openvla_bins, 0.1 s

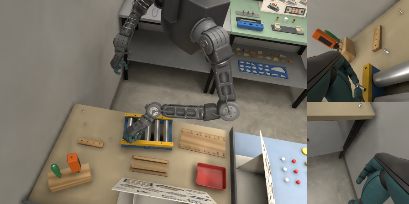R -204 -207 1605, 32 42 85, -81 59 1, 23, tips 15 20 124, 15 73 126, 6 43 74, -10 40 66. L -112 210 1288, -9 83 55, 91 -16 39, 1, tips 17 -34 106, 19 -56 107, 7 -44 71, -10 -41 63. Base. Camera 1211, 6 -63 -78

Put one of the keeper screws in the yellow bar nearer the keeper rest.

128 128 128 128 128 128 62 128 128 128 128 128 128 128 128 128 128 128 128 128 128 128 128 128 128 0 128 128 128 128 128 128 128 128 128 128 128 128 128 128 128
